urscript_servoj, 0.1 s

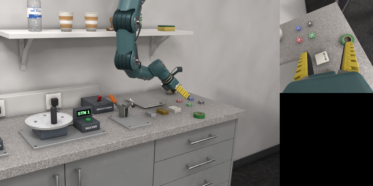R joints 117 -28 20 83 -38 -42 -122, -289 -256 106, -63 -33 -70, -45 89 -1, 92. Torso joints 592. Base. Camera 82 1377 545, -9 -96 -25, -100 8 3
servoj([2.0343, -0.4843, 0.3492, 1.4480, -0.6681, -0.7392, -2.1295])
rq_move(0)
set_torso([0.592])
set_base([0.000, 0.000, 0.0000])

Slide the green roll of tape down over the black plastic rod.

servoj([2.1832, -0.4048, 0.3065, 1.3539, -0.7144, -0.6916, -2.0826])
set_base([0.000, 0.000, 0.0002])
